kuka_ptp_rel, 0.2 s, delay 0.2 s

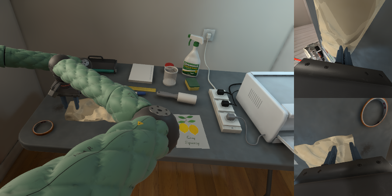R joints 70 -10 -96 84 70 -86 49, 557 388 89, 0 0 -100, -73 68 0, 40. L joints 37 61 -56 85 120 -67 -31, 716 419 19, -5 -77 -64, 50 54 -68, 2. Torso joints 686. Camera 348 -307 685, 55 55 -63, 74 -67 6

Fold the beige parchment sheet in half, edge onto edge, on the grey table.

R: PTP_REL {A1 -1.92, A2 2.43, A3 2.03, A4 0.93, A5 0.93, A6 2.96, A7 -0.78}
R: GRIP(56.3)
L: PTP_REL {A1 0.00, A2 0.02, A3 -0.01, A4 0.05, A5 -0.03, A6 0.03, A7 0.04}
L: GRIP(0.0)
